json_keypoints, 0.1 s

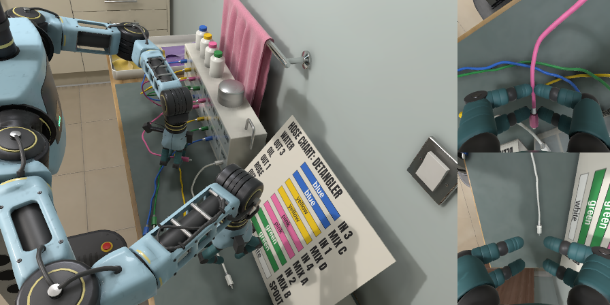R 417 -384 910, 0 0 -100, 100 0 0, 24, tips 19 -20 109, 19 20 109, -19 20 109, -19 -20 109. L 395 -15 835, -2 1 -100, 49 87 0, 1, tips 19 7 110, 19 -10 110, -19 -12 108, -19 13 108. Base. Camera 224 -723 1590, 31 65 -69, 93 -34 10
{"right": {"points": [416.5, -383.6, 1030.5, 394.6, -383.6, 910.5, 438.7, -383.7, 910.5], "thumb": [18.6, -20.0, 109.0], "index": [18.6, 20.3, 109.3], "middle": [-18.6, 20.3, 108.9], "ring": [-18.6, -20.3, 109.3]}, "left": {"points": [396.7, -16.8, 954.7, 399.9, -5.9, 834.8, 389.7, -24.1, 834.7], "thumb": [18.6, 7.5, 110.1], "index": [18.6, -9.6, 109.8], "middle": [-18.6, -12.1, 108.4], "ring": [-18.6, 12.8, 108.5]}, "base": [0.0, 0.0, 0.000]}

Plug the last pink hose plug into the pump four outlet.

{"right": {"points": [416.4, -383.5, 1030.5, 394.5, -383.6, 910.4, 438.5, -383.7, 910.5], "thumb": [18.6, -20.4, 109.0], "index": [18.6, 20.8, 108.8], "middle": [-18.6, 20.6, 108.8], "ring": [-18.6, -20.9, 108.6]}, "left": {"points": [407.9, -5.6, 952.2, 409.9, 4.5, 832.2, 403.7, -14.5, 832.2], "thumb": [18.6, 1.6, 105.3], "index": [18.6, -0.8, 104.1], "middle": [-18.6, -5.5, 104.4], "ring": [-18.6, 6.0, 104.4]}}
